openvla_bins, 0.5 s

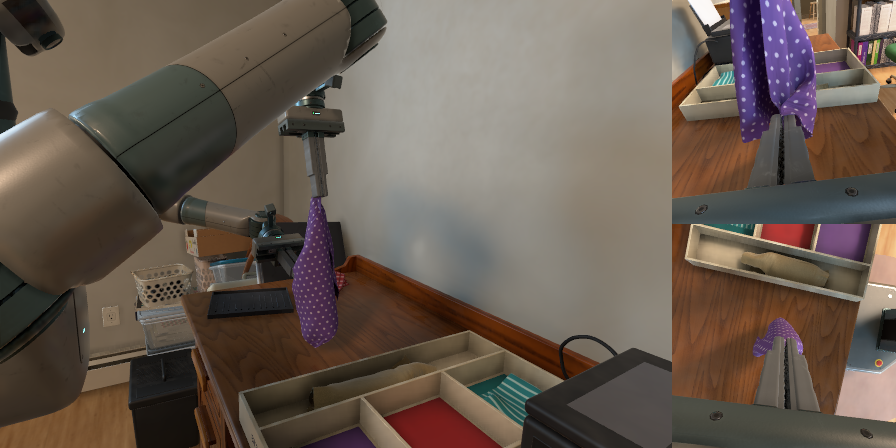R -33 -66 779, 12 99 -4, -85 8 -52, 2. L -74 125 878, 50 46 -74, -85 9 -52, 3. Base. Camera 423, 2 -98 -18

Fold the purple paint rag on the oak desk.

128 128 128 128 128 128 0 128 128 128 128 128 128 91 128 128 128
